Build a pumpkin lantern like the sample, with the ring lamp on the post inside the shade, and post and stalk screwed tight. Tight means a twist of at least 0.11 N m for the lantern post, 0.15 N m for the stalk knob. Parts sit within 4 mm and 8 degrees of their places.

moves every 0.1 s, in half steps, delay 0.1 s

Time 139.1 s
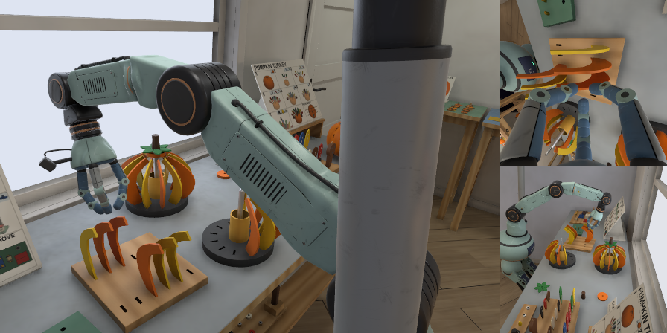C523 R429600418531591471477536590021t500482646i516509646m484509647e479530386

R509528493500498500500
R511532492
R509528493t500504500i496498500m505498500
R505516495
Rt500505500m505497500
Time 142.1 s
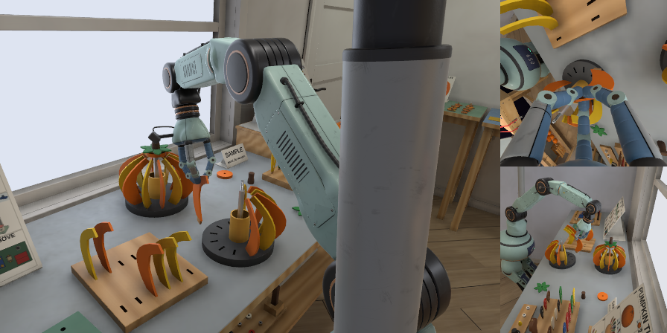C523 R475596454522591465513532594001t500492645i506501644m490506646e503521401

R575506546499508496500
R557508532500504498500
R539512521
R520518511
R507520503
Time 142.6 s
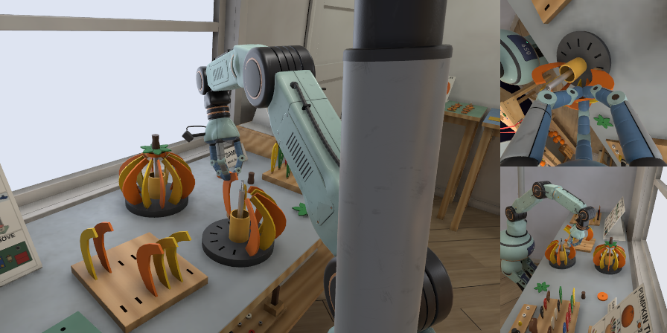C523 R491599464522590463519533593001t500492645i506501644m490506646e510524408

R500514500
hold
hold
hold
R500502500
R500506500500502500500
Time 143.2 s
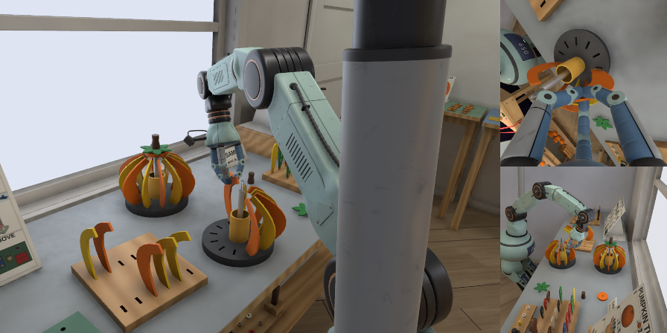C523 R491601464522590464519533593001t500492645i506501644m490506646e510524409

R500506500500504500500
R500504502
R500504500i485497491m517487487
R500504500
R500504500
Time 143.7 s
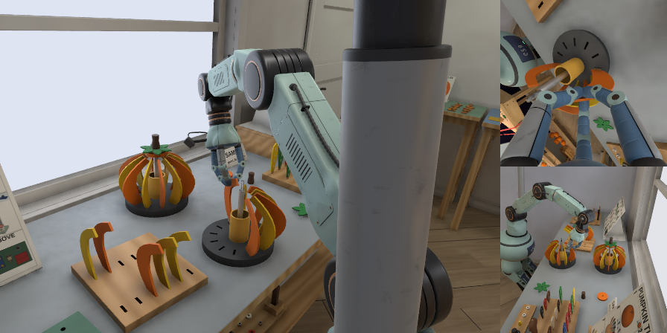C523 R492603464522590463521533592001t500491645i506501644m490506646e510525409

R500504500
R500506500
R500510500
R500512500
R500512500
